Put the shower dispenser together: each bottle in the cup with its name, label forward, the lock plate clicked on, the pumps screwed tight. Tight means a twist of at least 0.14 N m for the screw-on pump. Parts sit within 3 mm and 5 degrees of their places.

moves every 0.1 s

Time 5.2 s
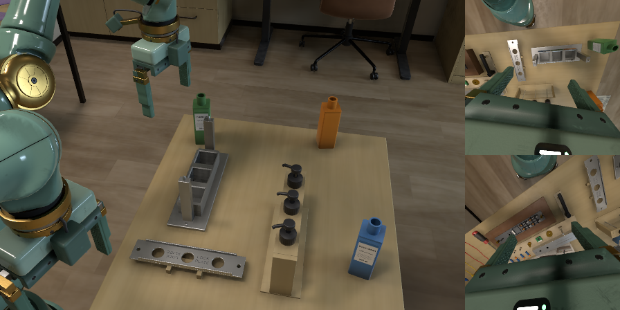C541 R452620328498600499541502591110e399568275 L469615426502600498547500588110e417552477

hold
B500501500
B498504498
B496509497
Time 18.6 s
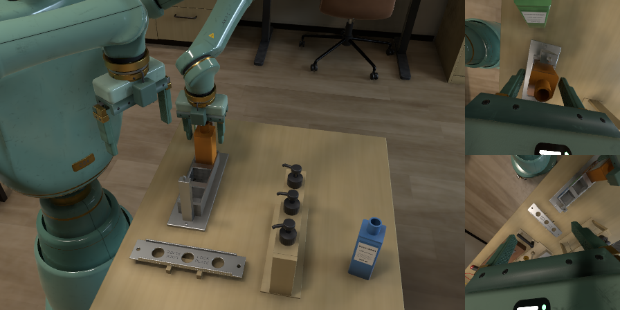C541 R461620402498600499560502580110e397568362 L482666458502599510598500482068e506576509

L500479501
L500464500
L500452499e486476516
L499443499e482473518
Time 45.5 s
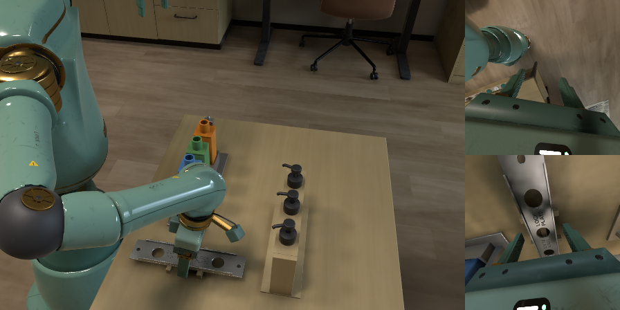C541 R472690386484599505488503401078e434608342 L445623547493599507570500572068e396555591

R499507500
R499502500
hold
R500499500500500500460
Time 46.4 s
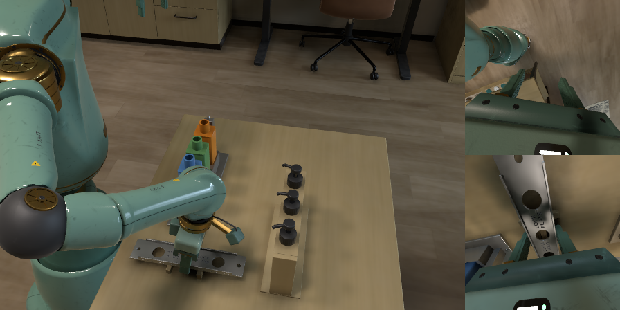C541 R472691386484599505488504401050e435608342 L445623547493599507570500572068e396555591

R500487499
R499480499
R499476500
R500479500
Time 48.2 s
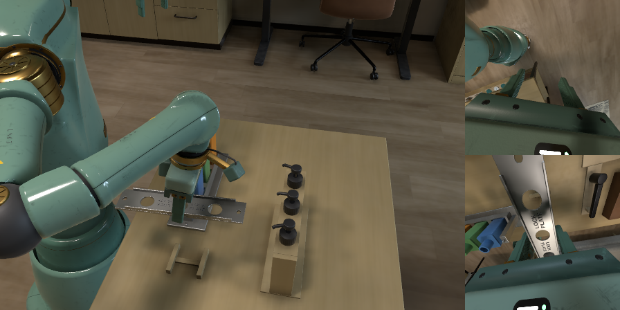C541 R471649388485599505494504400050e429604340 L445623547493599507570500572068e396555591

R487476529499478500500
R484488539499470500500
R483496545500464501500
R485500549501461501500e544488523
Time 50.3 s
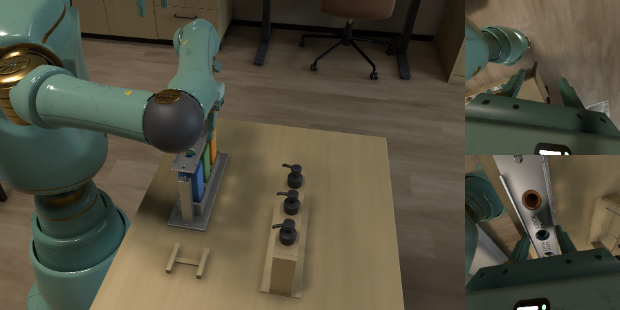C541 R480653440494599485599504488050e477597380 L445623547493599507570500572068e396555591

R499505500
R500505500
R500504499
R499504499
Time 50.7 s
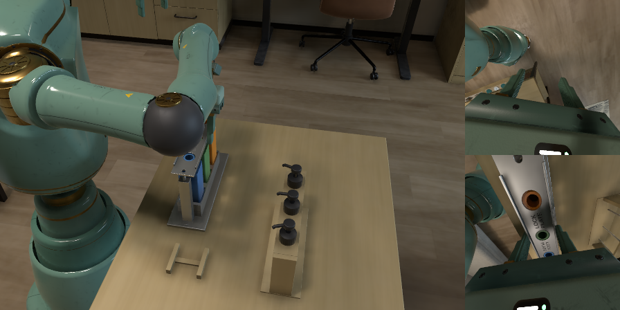C541 R480655440495599485599504488050e477598380 L445623547493599507570500572068e396555591

R500503499499500500500
hold
hold
R500498500
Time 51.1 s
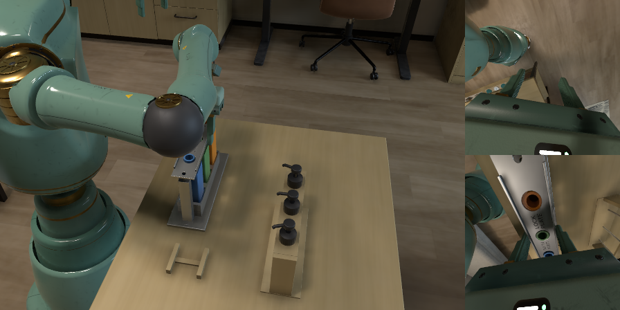C541 R480656440495599485599504488050e477598380 L445623547493599507570500572068e396555591

R500495500
R499493500
R499492500
R499494500
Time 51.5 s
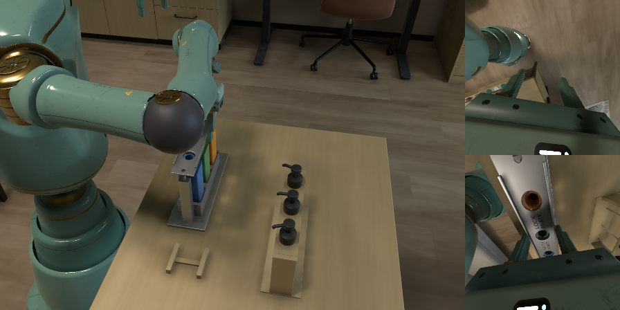C541 R480653440495599485599504488050e477597380 L445623547493599507570500572068e396555591

hold
hold
R500501500497500500500
R500502500495500501500
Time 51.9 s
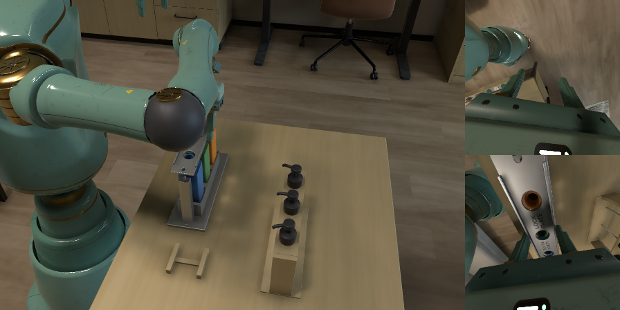C541 R480653440494598482599503488050e477596381 L445623547493599507570500572068e396555591

R500501500496500501500
R499500500
hold
hold
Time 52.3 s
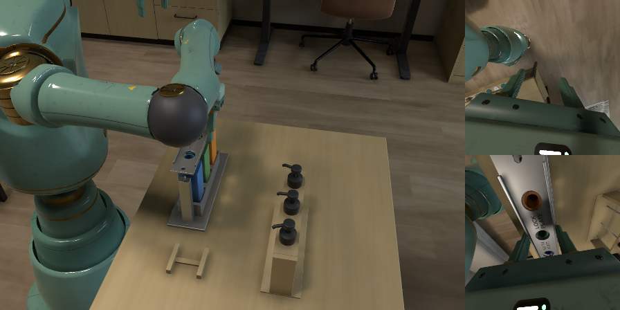C541 R480654440494598480599504488050e478596383 L445623547493599507570500572068e396555591

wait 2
R500502500
R500504500
R500505500
R500505500
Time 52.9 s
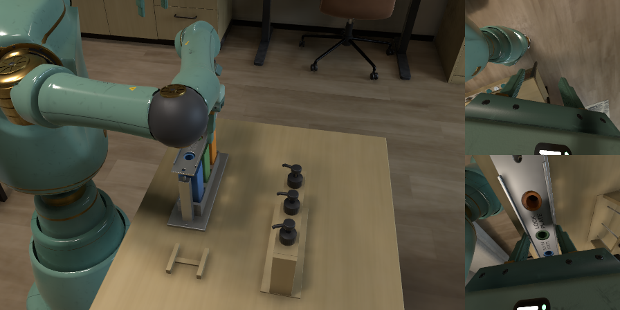C541 R480655440494598479599504488050e478596383 L445623547493599507570500572068e396555591

hold
R500505500
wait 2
R500502500
R499499500
R499498500
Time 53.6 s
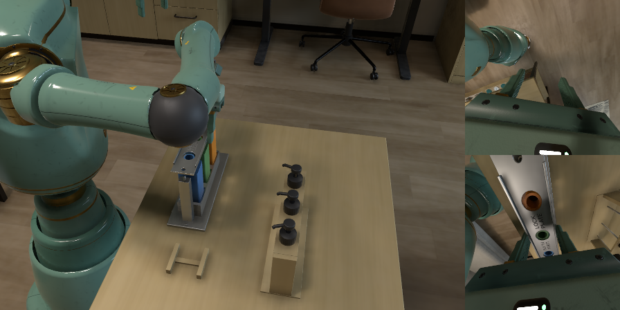C541 R480655440494598479599504488050e478596383 L445623547493599507570500572068e396555591

hold
hold
hold
hold
R500501499
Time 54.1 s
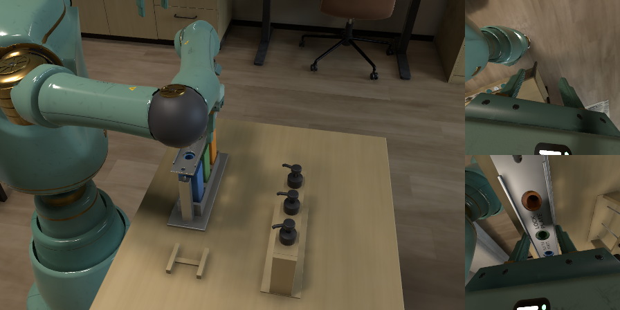C541 R480654440494598480599504488050e478596383 L445623547493599507570500572068e396555591

R500502499
R500504500
R500504500
R500503500
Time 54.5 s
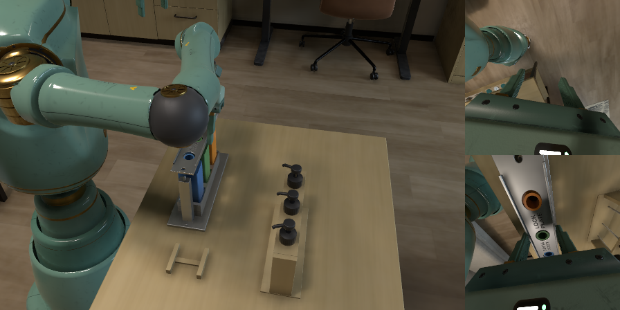C541 R480656440493597479599504488050e478596383 L445623547493599507570500572068e396555591

hold
hold
hold
R500497500
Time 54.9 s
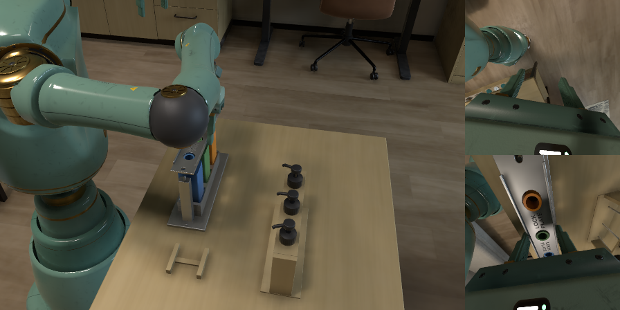C541 R480656440493598479599504488050e478597383 L445623547493599507570500572068e396555591

R500493501
R500491500
R499492500
R499495500
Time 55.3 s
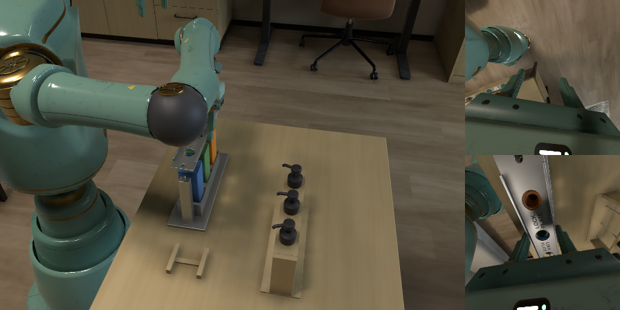C541 R480653440494598480599504488050e478595383 L445623547493599507570500572068e396555591

hold
hold
R500500500502500499500
R500502500504500499500
hold
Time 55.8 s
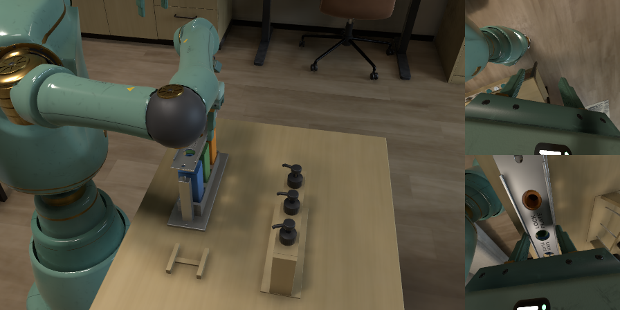C541 R480653440495598482599503488050e477596381 L445623547493599507570500572068e396555591

R499501500502500500500
hold
hold
hold
R500502499
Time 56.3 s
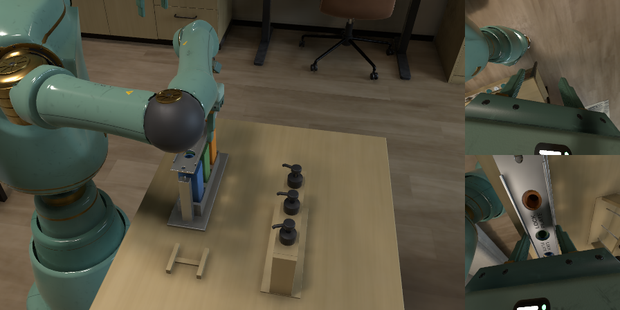C541 R480654440495599484599504488050e477596381 L445623547493599507570500572068e396555591

R499504499
R499505500
R499505500
hold
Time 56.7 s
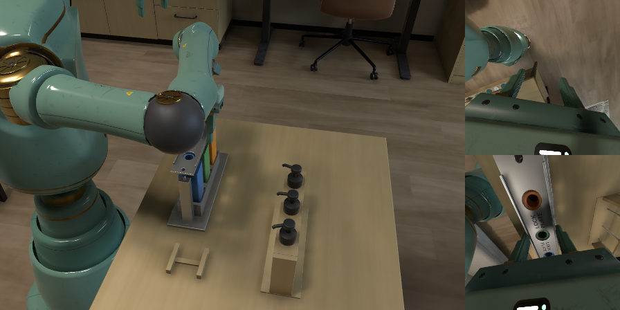C541 R480655440495599484599503488050e477597381 L444623547493599507570500572068e396555591

hold
R499502500
R499499500
hold
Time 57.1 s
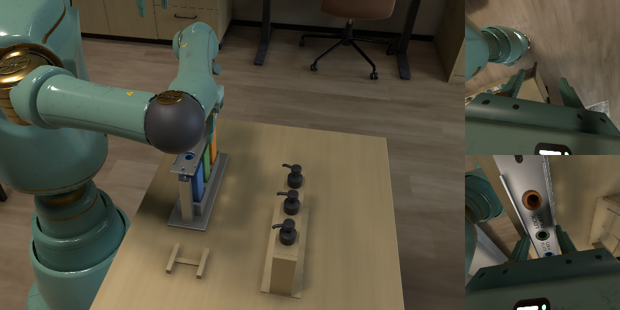C541 R480655440495599484599504488050e477597381 L445623547493599507570500572068e396555591

R500498500
hold
hold
hold
R500501500
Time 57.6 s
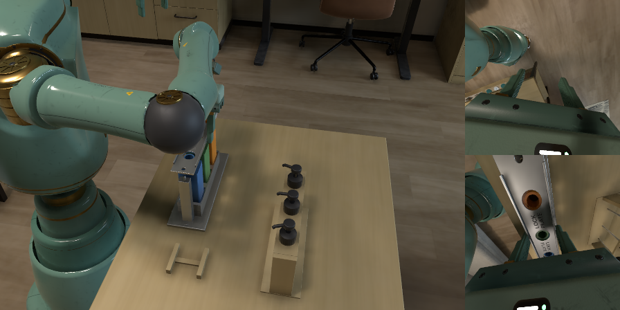C541 R480655440495599484599504488050e477597380 L445623547493599507570500572068e396555591

R500502500500501500500
R500503500
R500504499
R500505499
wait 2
R500502499
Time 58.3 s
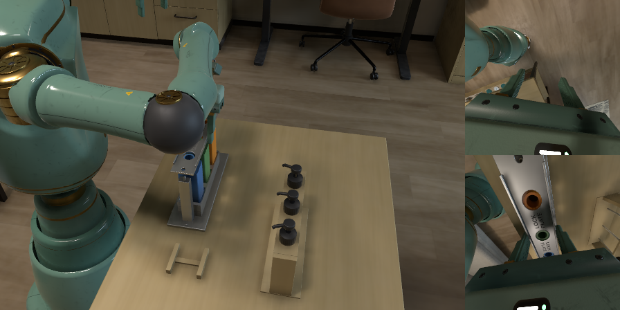C541 R480655440495599484599503487050e477597381 L444623547493599507570500572068e396555591

R500499500
R500498500
hold
hold
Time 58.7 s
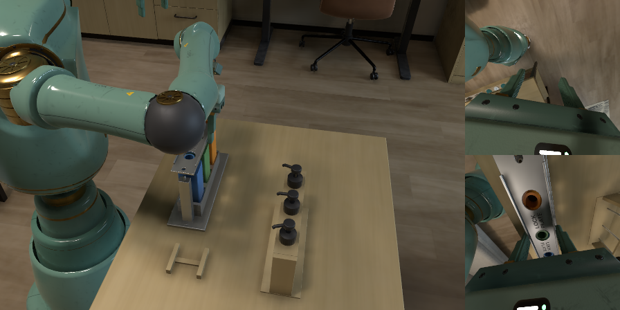C541 R480655440494599484599504487050e477597380 L445623547493599507570500572068e396555591

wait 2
R499498499
R499497499
R499497499500499500500
hold
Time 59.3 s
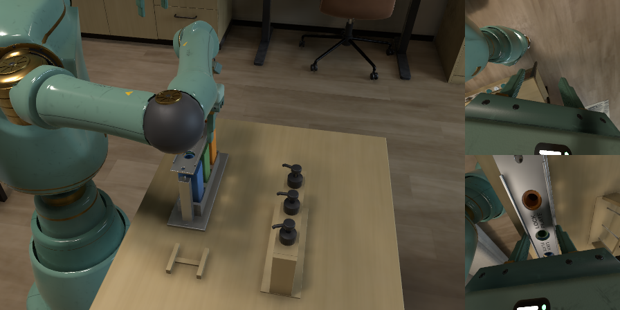C541 R480654440494599484599504488050e477597380 L445623547493599507570500572068e396555591

R499500499
R499501500
R499501500
hold
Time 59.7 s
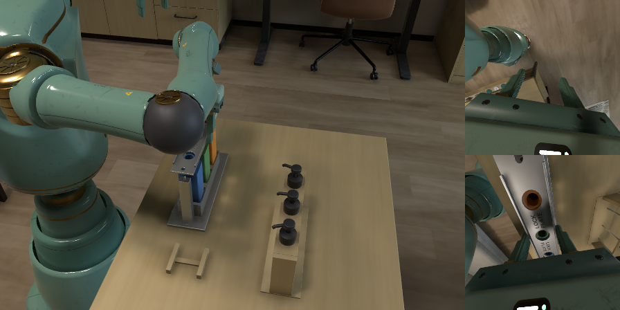C541 R480654440494599484599504488050e477597380 L445623547493599507570500572068e396555591

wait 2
R500500500
R500501500
R499502500
R499502500
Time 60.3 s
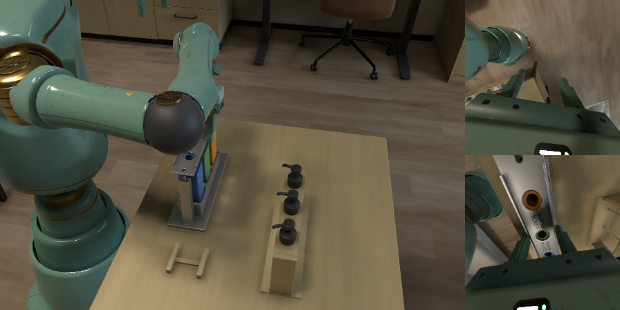C541 R480655440494599484599504488050e477597380 L445623547493599507570500572068e396555591

R499502500
R500502500
hold
hold
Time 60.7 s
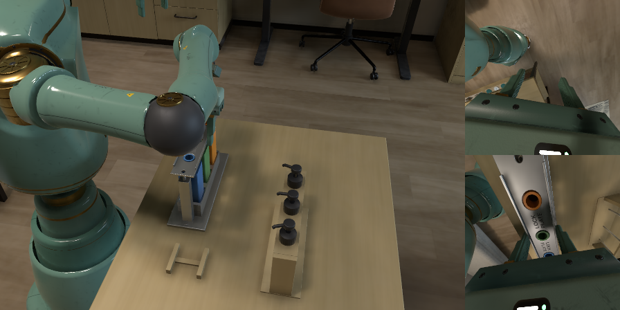C541 R480656440494599484599504488050e477598380 L445623547493599507570500572068e396555591

hold
R499503500
R500506501
R500507501
R500507500
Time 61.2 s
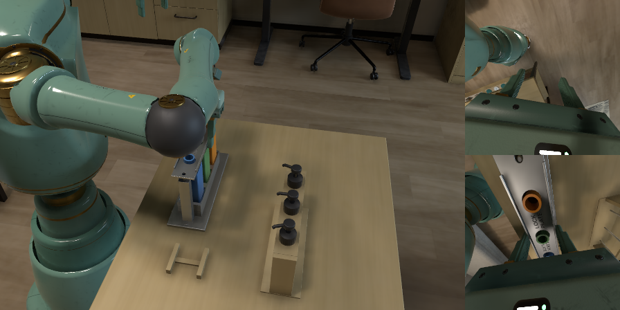C541 R480658440494599484599504488050e477599381 L445623547493599507570500572068e396555591

R499507500
R500507501
R500506501
R500506500
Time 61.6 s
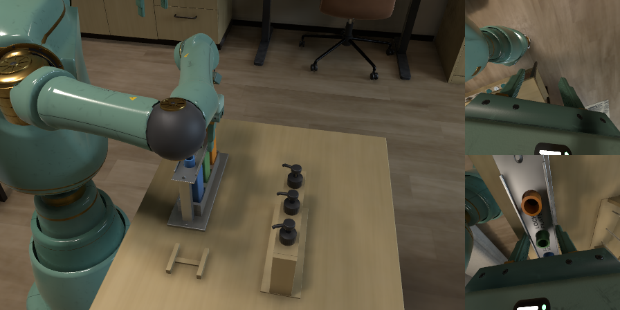C541 R480661440494599484599504488050e477600381 L444622547493599507570500572068e396555591

R500507501
hold
R500505501
R499502501
R499501501
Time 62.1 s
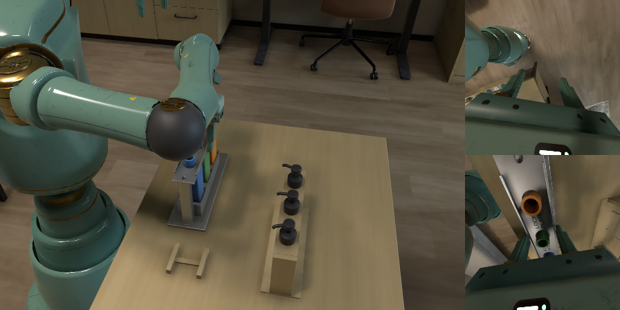C541 R480661440494599484599504488050e477600381 L445623547493599507570500572068e396555591

R499499501
hold
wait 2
R499499501500500500518
hold
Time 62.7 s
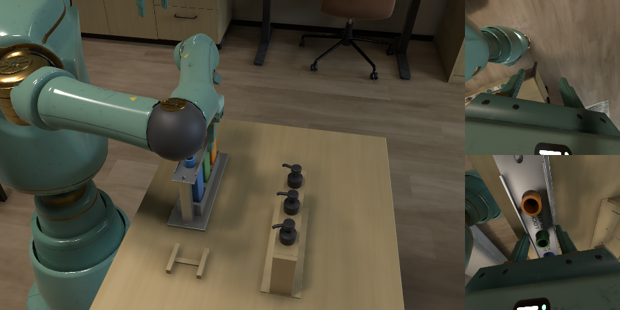C541 R480661440495599484599504488064e477600381 L445623547493599507570500572068e396555591

hold
hold
hold
hold
hold
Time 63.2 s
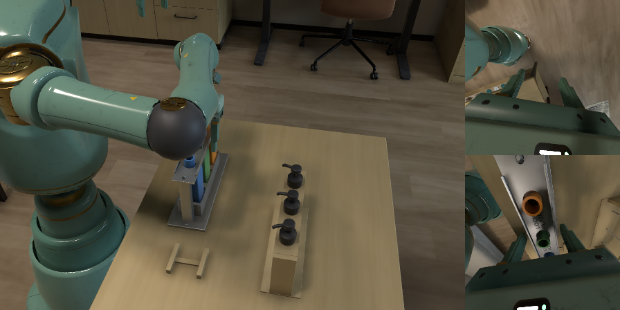C541 R480661440494599484599504488068e477600381 L445623547493599507570500572068e396555591

R500490500
R501479499500499500500
R506468496501495500500
R513463493501490500500
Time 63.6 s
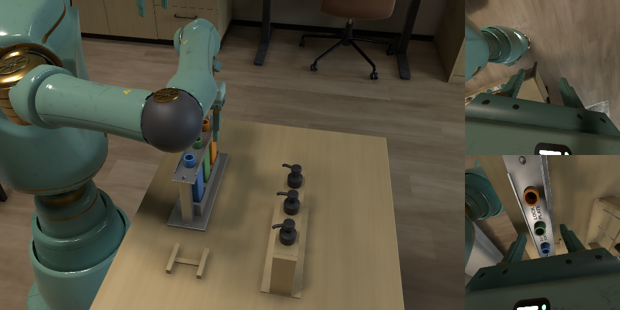C541 R482651439495599485600504493068e476595380 L445623547493599507570500572068e396555591

R525468487502481500500
R536477482503472500484
R546485476504464500500
R551491472504459501500
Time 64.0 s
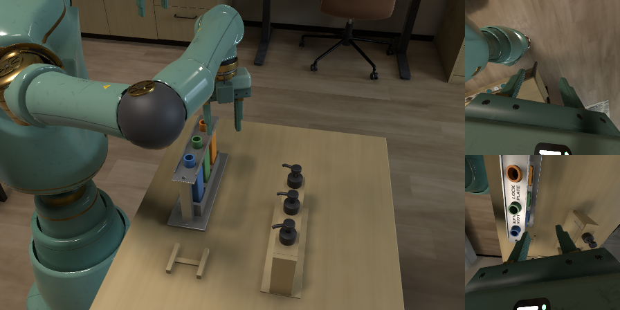C541 R499642431501599489593503537052e471588373 L445623547493599507570500572068e396555591

R553494471504456502500
R554496472503456502500
R554496472503456502500
R551498473503457503500
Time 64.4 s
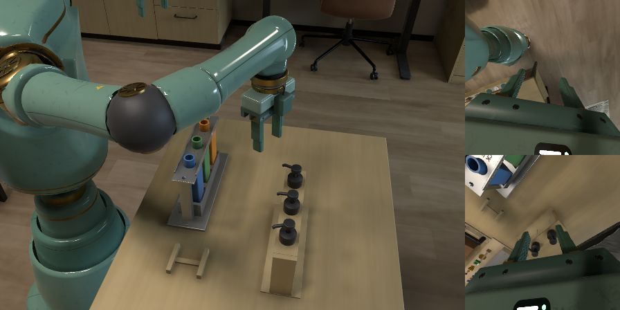C541 R523640421501600496553503585052e468587369 L445623547493599507570500572068e396555591

R543502476502463503500
R535508480501470502500
R520513488500483501500
R507516496
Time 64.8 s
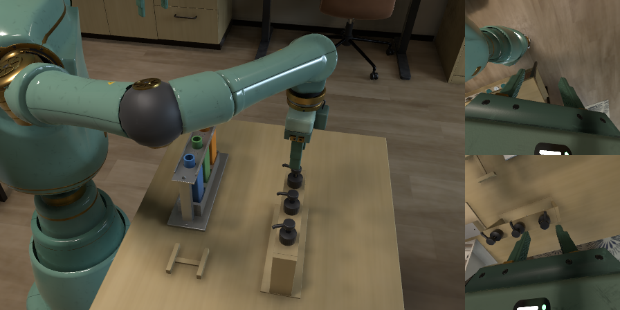C541 R535644415499600498519502598052e471588374 L445623547493599507570500572068e396555591

R500511501500499499500
R499505502
hold
hold
hold
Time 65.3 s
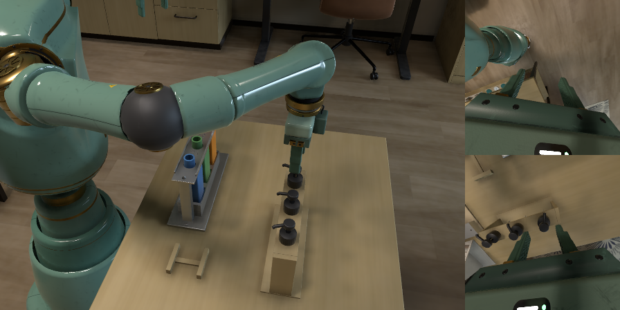C541 R535646416499600498519502598052e472589373 L445623547493599507570500572068e396555591

R500508502500499500500
R500518504500498501500
R500527503
R500530501
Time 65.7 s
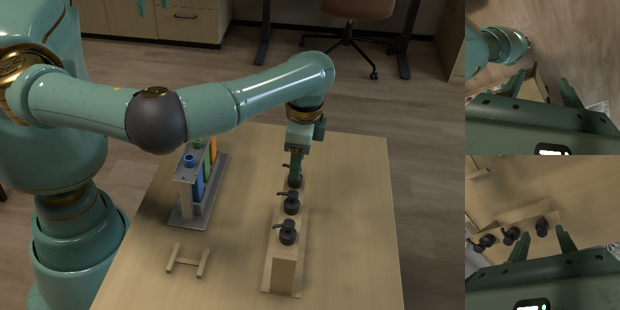C541 R535653417498600498517502598052e473592374 L445623547493599507570500572068e396555591

R500526500
R500517500
R500508501
hold
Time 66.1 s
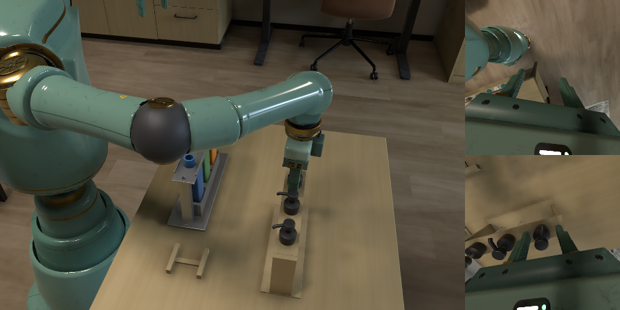C541 R535661417498600498517502598052e474596375 L445623547493599507570500572068e396555591

hold
R500499500500500500460
R500500500500500500460
R500500500500500500460
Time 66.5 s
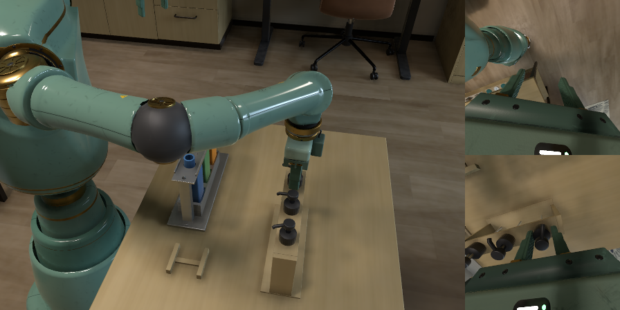C541 R535661417499600498517502598031e474596375 L445623547493599507570500572068e396555591

R499500500500500500490
R499499500500500500490
R499494500500500500490
R500487500
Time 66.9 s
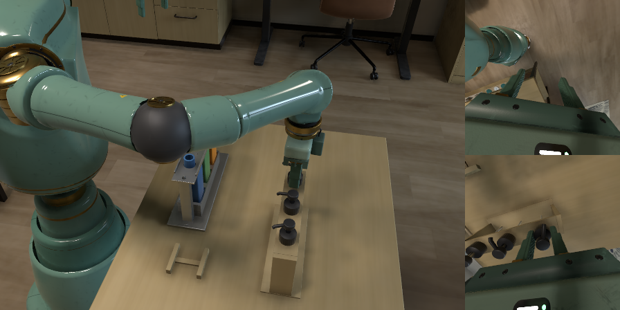C541 R535660417499600498517502598031e474596375 L445623547493599507570500572068e396555591

R500479500
R500475500
R499479499
R499486499
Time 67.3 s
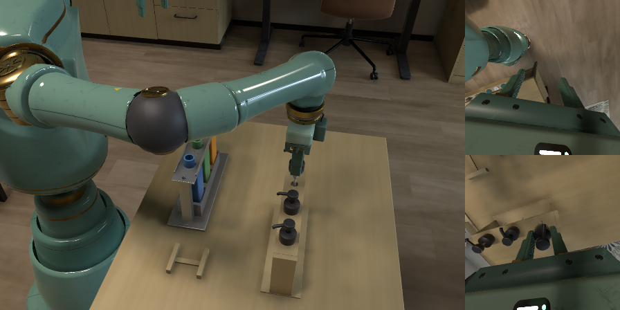C541 R535651417499600498517502598031e473592375 L445623547493599507570500572068e396555591

R500493500
hold
hold
hold
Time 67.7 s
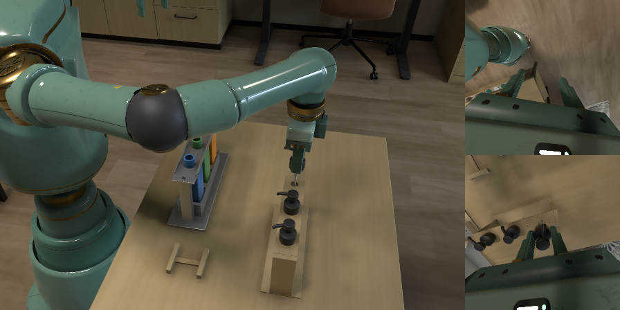C541 R535650417498600498517502598031e473591375 L445623547493599507570500572068e396555591

R499490499
R499478499
R499466500
R498458501
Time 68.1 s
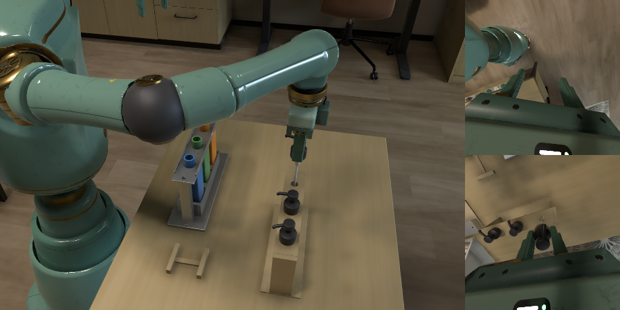C541 R535640417499600498517502598031e472587375 L445623547493599507570500572068e396555591

R497453502
R494453505500499500500
R487461511499497500500
R478470518499495500500
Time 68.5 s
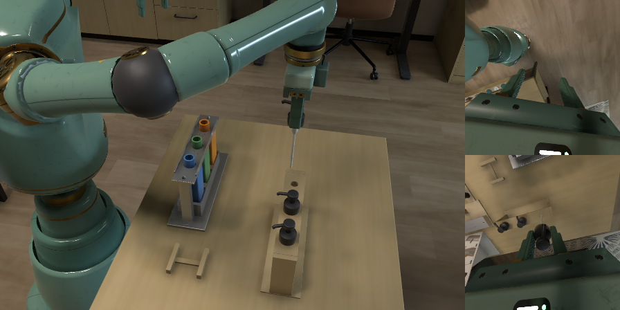C541 R531622421499600497515503599031e470578377 L445623547493599507570500572068e396555591

R469481525500494500500
R463488529501493501500
R458494533500492501500
R455497535500491501500
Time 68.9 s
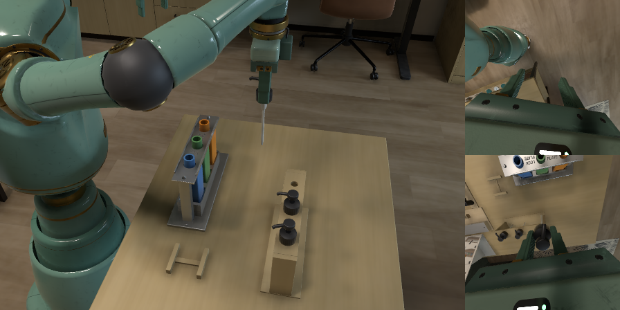C541 R515617434500600497504503600031e468574376 L445623547492599507570500572068e396555591

R455498537500491501500
R456497538501491501500
R457498537501491501500
R458499537501491501500
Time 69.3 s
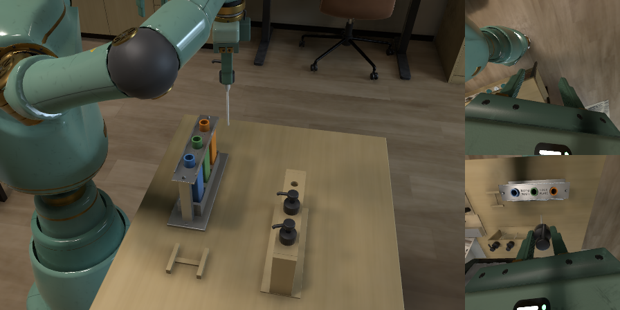C541 R497617450500600497490503599031e469572380 L445623547493599507570500572068e396555591

R461502535501492501500
R466505530501493500500
R477511519500495500500
R489514509
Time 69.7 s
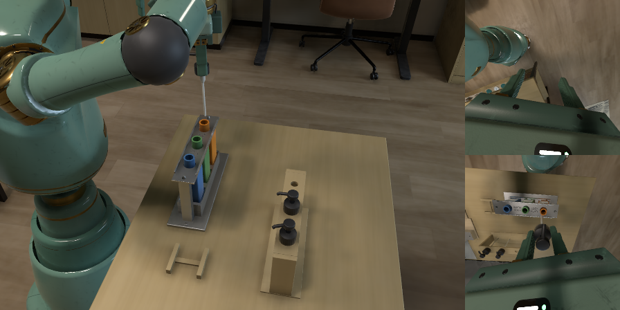C541 R485620461500600496482504598031e472572387 L445623547493599507570500572068e396555591

R496510503
hold
hold
hold
